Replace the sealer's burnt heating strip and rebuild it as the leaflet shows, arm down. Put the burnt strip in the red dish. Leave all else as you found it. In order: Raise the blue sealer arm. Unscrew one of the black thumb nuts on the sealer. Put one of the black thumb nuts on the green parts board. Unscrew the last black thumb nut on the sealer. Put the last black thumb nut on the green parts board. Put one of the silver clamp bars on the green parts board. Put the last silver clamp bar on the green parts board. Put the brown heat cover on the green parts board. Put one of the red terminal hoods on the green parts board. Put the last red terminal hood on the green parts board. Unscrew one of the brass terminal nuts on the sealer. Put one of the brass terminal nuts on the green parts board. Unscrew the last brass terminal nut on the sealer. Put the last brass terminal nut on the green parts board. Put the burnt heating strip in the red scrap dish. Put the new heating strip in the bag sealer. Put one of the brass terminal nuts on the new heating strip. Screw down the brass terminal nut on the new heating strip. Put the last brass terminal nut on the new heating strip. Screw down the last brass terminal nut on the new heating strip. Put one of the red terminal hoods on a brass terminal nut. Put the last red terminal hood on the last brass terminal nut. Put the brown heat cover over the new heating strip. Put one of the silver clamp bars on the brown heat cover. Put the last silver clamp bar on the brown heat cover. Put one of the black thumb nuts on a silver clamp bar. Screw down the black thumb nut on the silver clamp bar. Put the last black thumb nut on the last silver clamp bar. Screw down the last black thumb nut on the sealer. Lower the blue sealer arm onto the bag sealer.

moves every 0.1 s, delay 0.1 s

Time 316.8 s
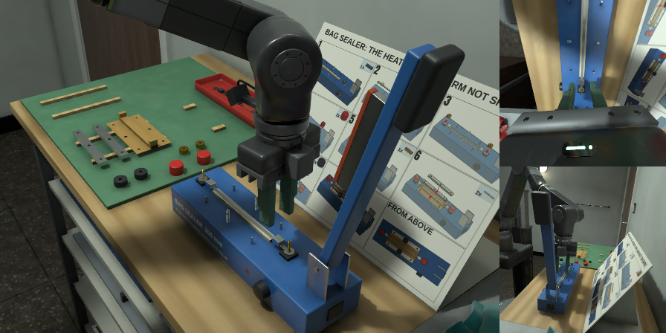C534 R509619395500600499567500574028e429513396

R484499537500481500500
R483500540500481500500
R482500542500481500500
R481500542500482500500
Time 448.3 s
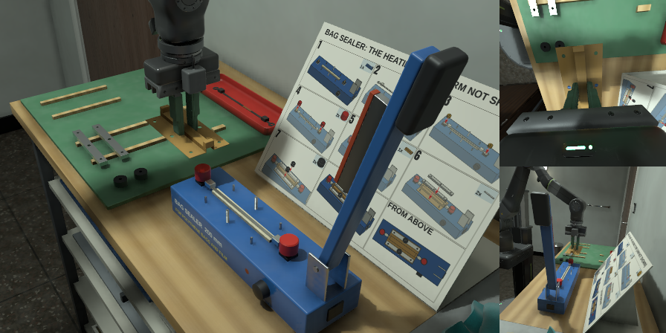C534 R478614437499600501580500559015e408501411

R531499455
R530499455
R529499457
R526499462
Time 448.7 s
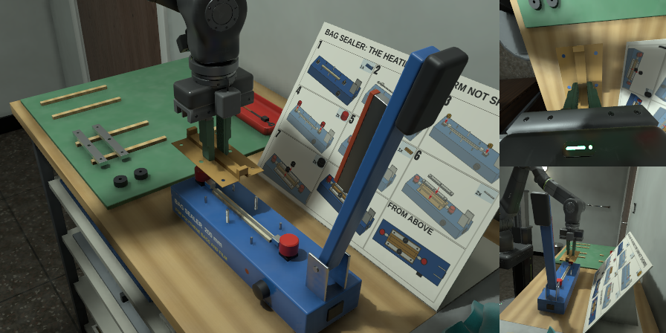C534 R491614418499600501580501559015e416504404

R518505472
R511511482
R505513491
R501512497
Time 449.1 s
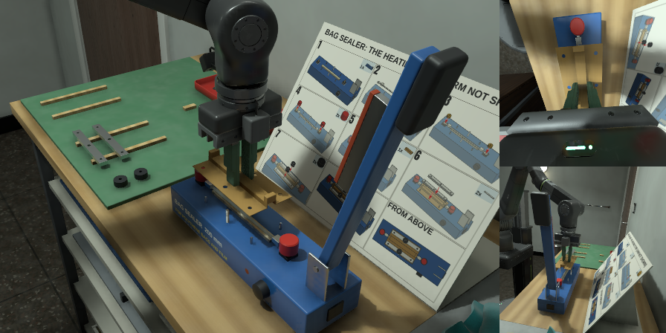C534 R498617407499600500580501559015e422508401

R499510500
R499509501
R499508500
R499508500
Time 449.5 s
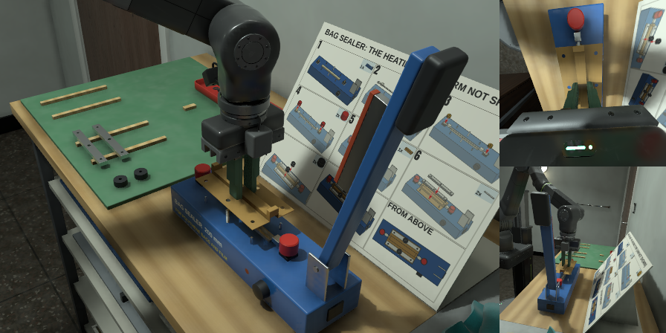C534 R499622407499600500580501559015e424509402

hold
R499501500
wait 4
R498499500
hold
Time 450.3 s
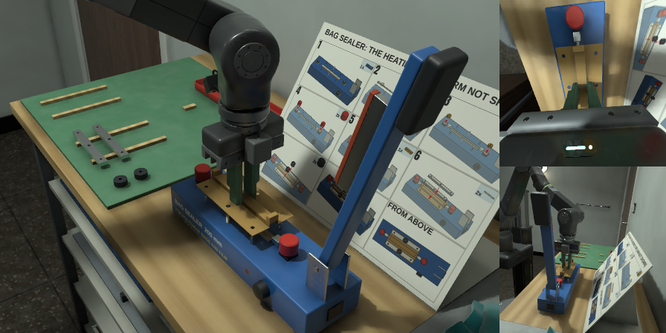C534 R498624408499600500581500559015e424510402

hold
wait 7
R499500500500500499500
R499500499
R499500499
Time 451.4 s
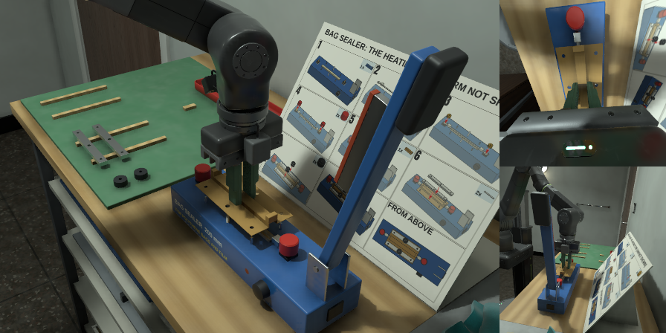C534 R498624408500600500580500559015e424509402

hold
R499500500500499499500
R499500499
R499500499
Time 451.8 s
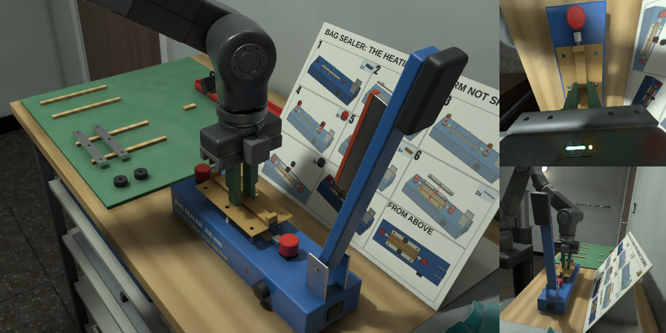C534 R498624407501600500580499560015e424509402

R499502499
R499503500
R499502500
R499502500
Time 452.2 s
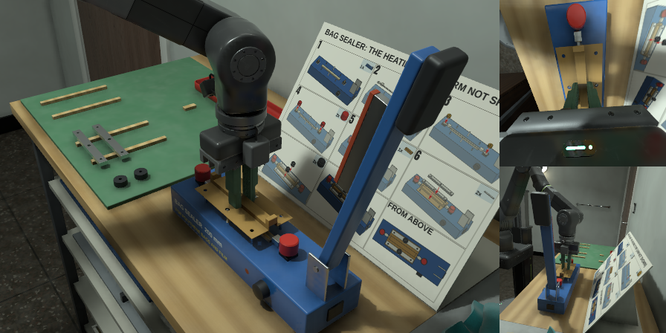C534 R498625407501600500580499560015e424510402

R499503499
R499503499
R499502500
R500502500
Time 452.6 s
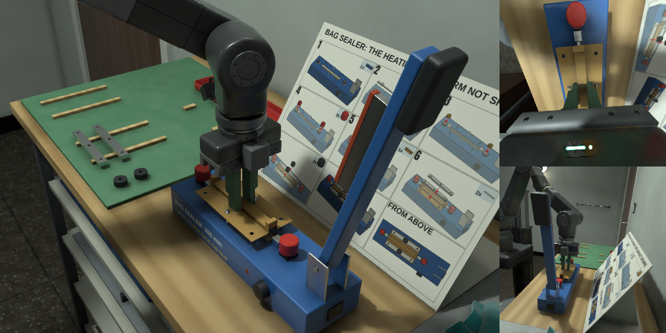C534 R498627407501600500580499560015e425510402

R500503500
R499503500
hold
hold
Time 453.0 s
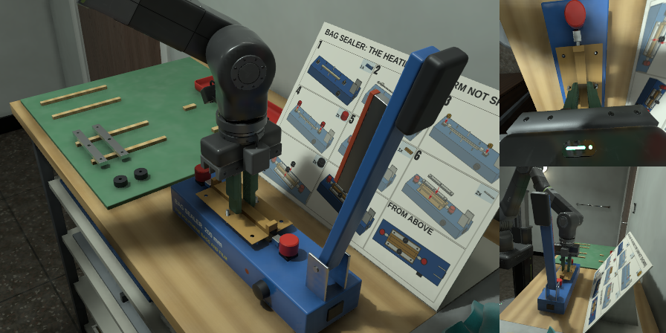C534 R498628408501600500580499560015e426511403

R499499499
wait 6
R499501500
R499502500
R499503499
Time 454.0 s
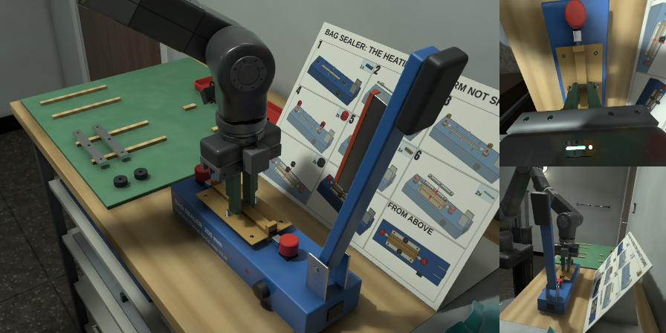C534 R498628408501600500580499560015e426511403

R499503499
R500502499
R500502500
R499502500
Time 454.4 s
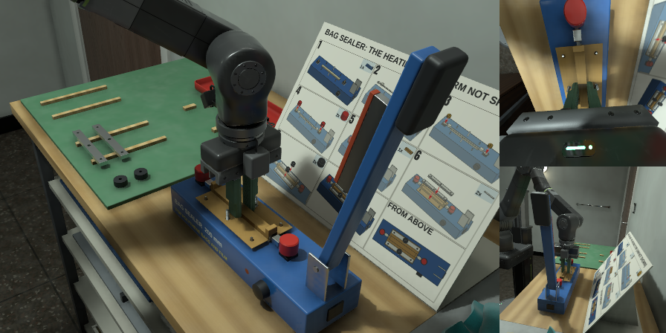C534 R498630407501600500580499560015e427512403

R499502500
R499502499
R499502499
hold
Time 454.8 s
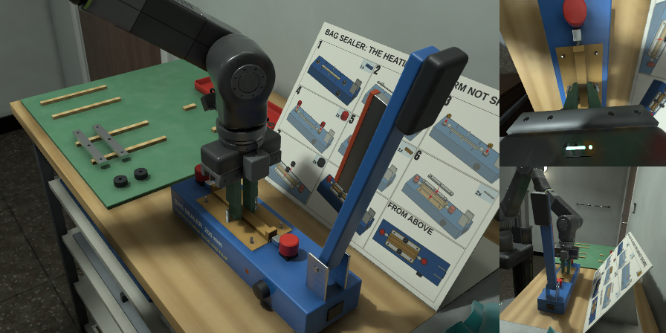C534 R498631407501600500580499560015e427512403

R499501500
hold
hold
hold
R500500500500500499514
R500500500500500499506
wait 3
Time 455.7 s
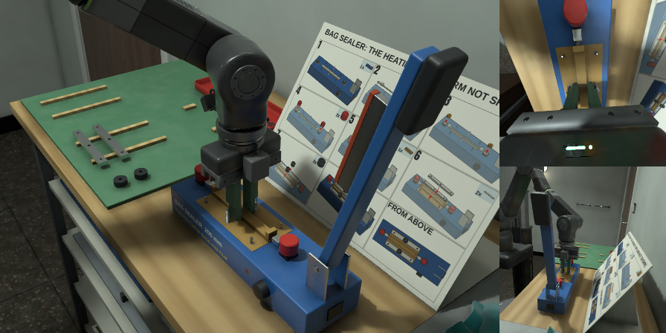C534 R498631407501600500580499560027e427512403

hold
hold
hold
R499491500
R498482500500501500504
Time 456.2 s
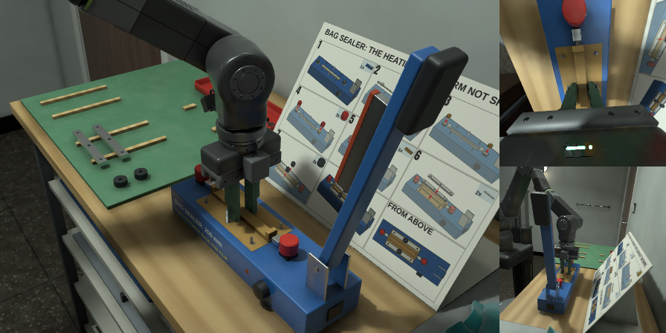C534 R498630407501600500580499560021e426512403

R498476500
R496475502500500501500
R487480513
R475487525
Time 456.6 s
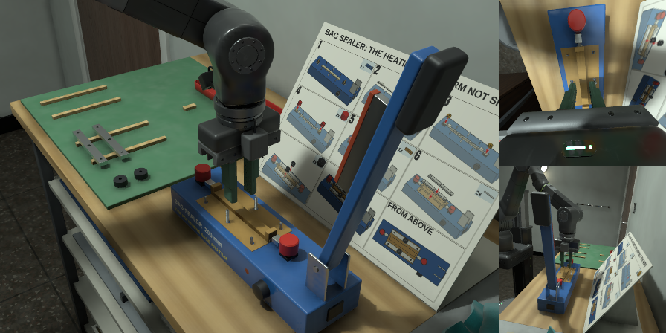C534 R496621410501600500580500560025e421507403

R466494533
R463498537
R462500538
R462500537500501500500
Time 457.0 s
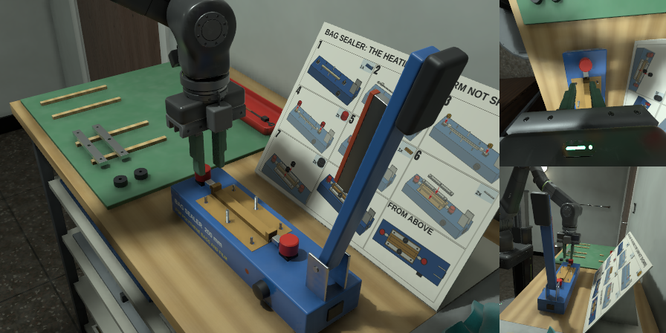C534 R481619425501600500580500560025e411502409

R462500537
R462499537
R461500537
R461500538
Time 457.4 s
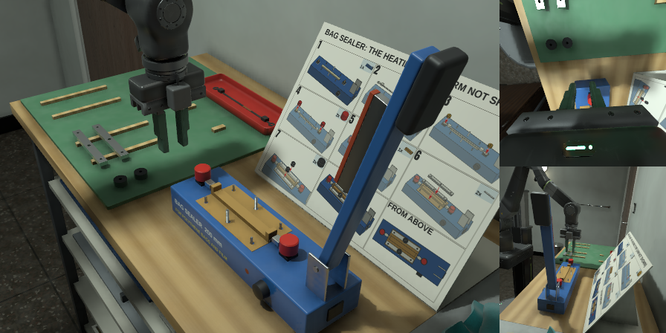C534 R465619442501600499581500559025e401499415

R462500538
R462500537
R463499536
R462499536
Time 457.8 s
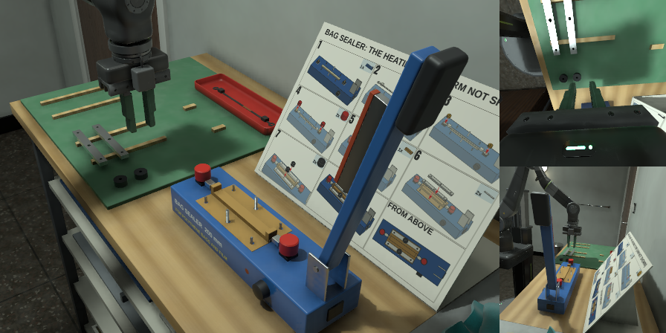C534 R449620458501600499581500559025e392497421

R462500537
R463501537
R469508531
R476517523
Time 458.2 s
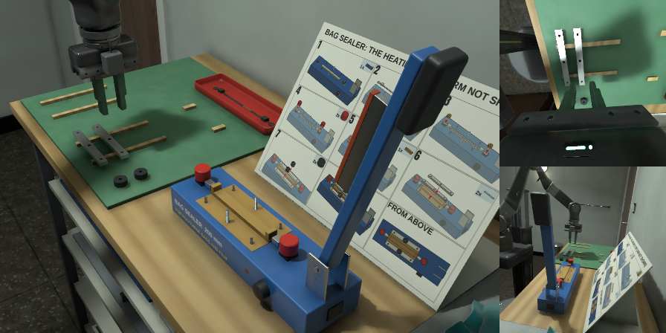C534 R434621474501600499581500559025e385498428

R487526512501501501500
R495530503
R500530499
R500527499
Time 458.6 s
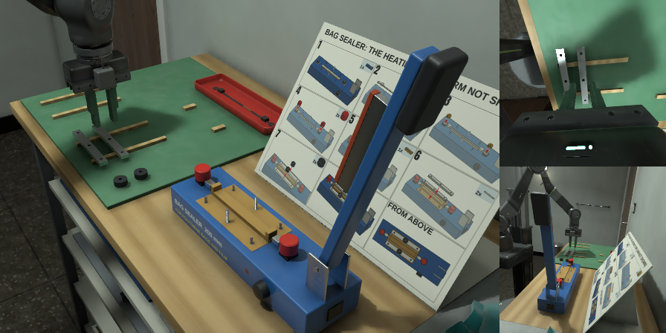C534 R431633478500600500581500558025e388503436

R500522499
R499516498
R499508498
hold
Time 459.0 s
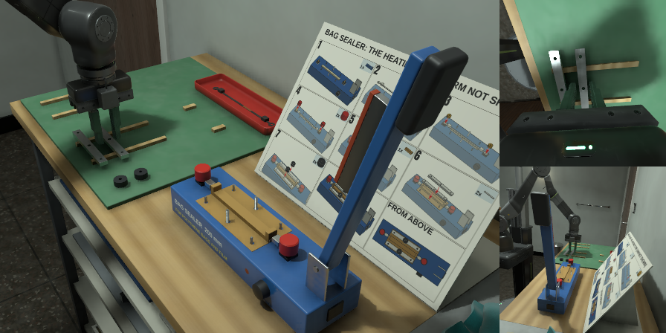C534 R431641477500600500581500558025e390507440

hold
R500499499
hold
hold
R501499498
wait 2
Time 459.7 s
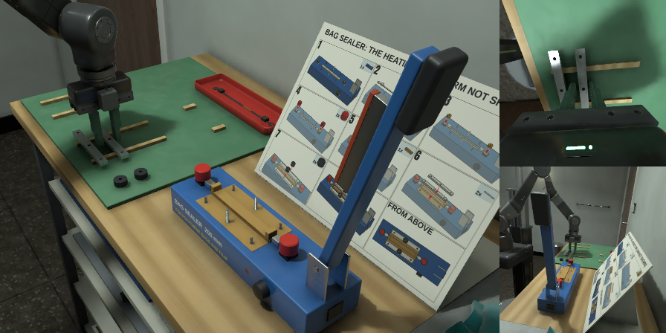C534 R431641477500600500581500558025e391507440

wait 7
R499499500500500500475
hold
R500499499
hold
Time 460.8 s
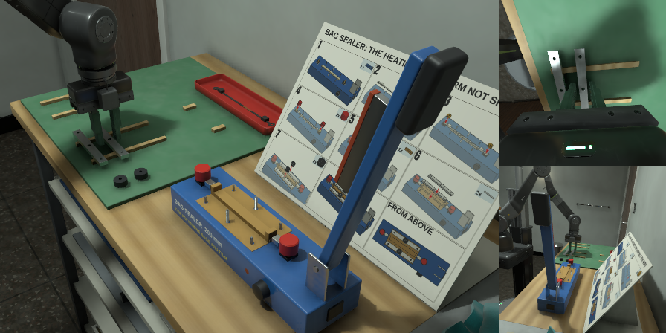C534 R431640478500600500581500558025e390507440

hold
hold
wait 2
R500490499
R500480499
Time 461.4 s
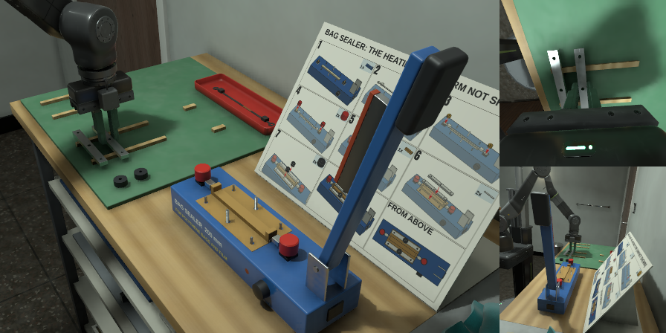C534 R431639478500600500581500558015e390506439

R500469499
R501463497
R509459491
R519462483
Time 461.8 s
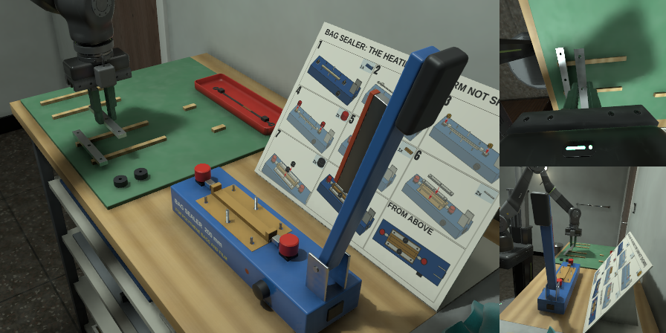C534 R433624476500600500581500558015e386500430

R530476473
R537491466
R540498463
R540499462
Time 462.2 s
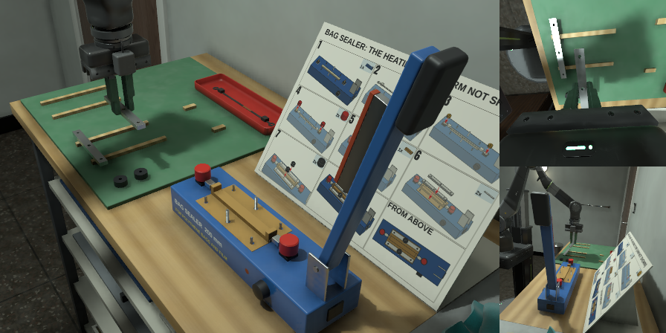C534 R447618463500600500581500558015e391498422

R540500462499499499500
R540500463
R540500463
R540500462
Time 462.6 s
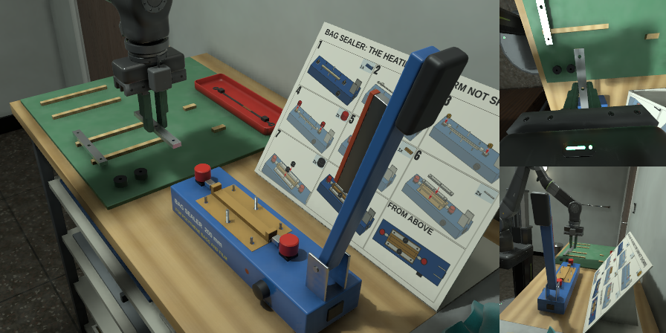C534 R464618448500600499581500559015e401499417

R540499462
R539499463
R539499463
R540499463
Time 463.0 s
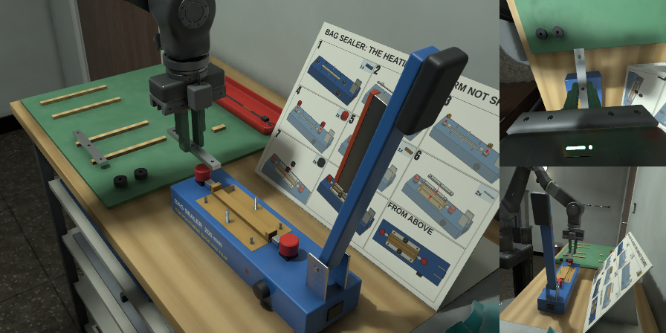C534 R482618432500600500581500559015e411503411

R539499464
R538499466
R533499469
R528500474
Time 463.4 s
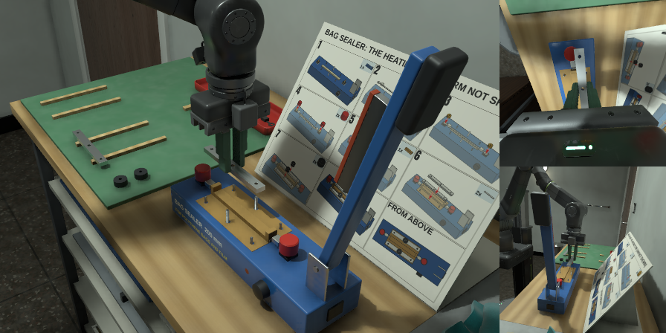C534 R498618417500600499581500559015e421508406

R519504483
R510509491
R503509496
R500507498
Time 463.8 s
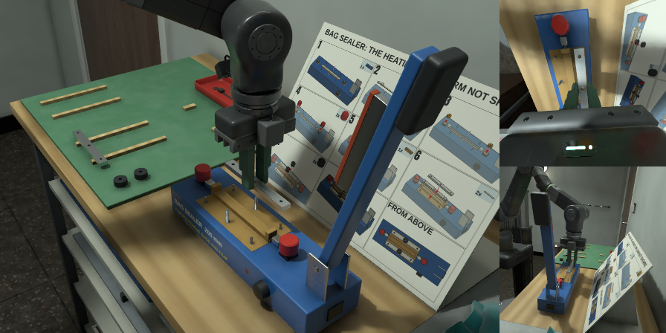C534 R503621412500600499581500559015e426511404

R499506500
R499505500
R499503500500499500500
hold
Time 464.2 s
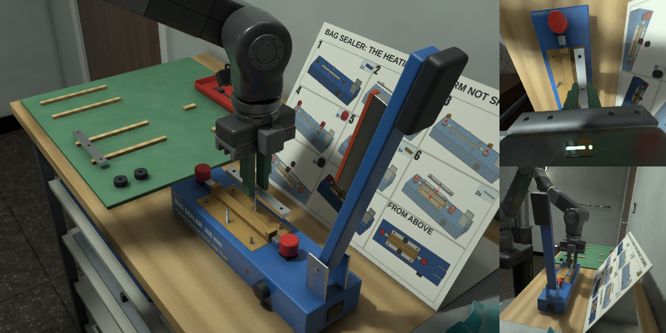C534 R503624412500600499580500559015e427512405

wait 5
R498499500
hold
hold
hold
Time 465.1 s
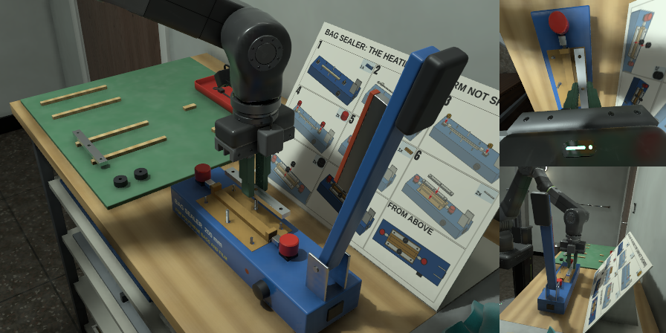C534 R503624412500600499580500560015e427512405

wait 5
R500500499501500500500
R500502498
R500503498
R499503499500501500500
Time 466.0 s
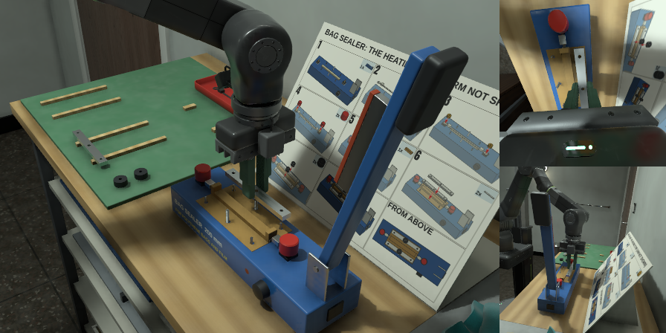C534 R503624412500600500580500560015e427513404

R499503500
R499503500
R499503500
R499503500
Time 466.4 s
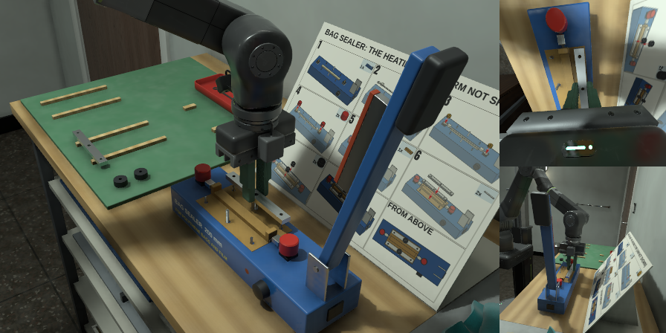C534 R503626412500600500581500559015e428513405

R499503499
R499503499
hold
hold
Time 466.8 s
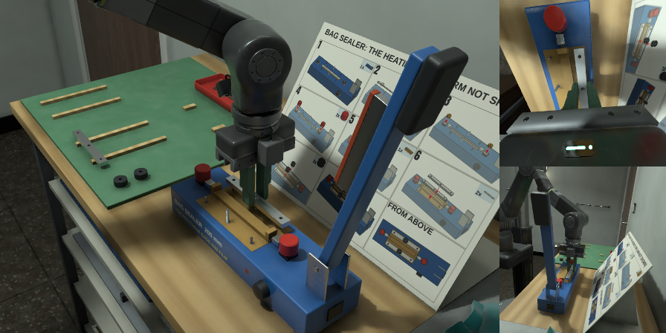C534 R503628412500600500581500559015e428514405

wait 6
R499500500
R499500500500499501500
R499501500
R500502500500500500500
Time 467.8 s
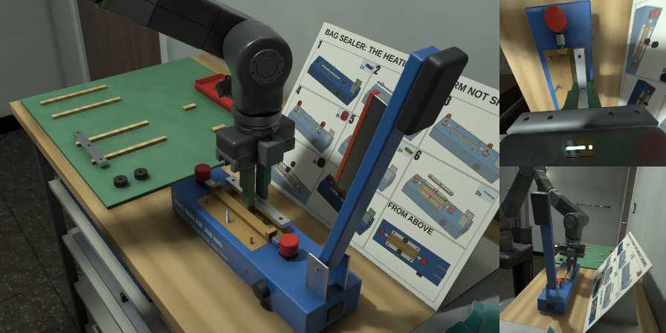C534 R503628412499600500580501560015e429514405

R500503500
R499503500
hold
hold
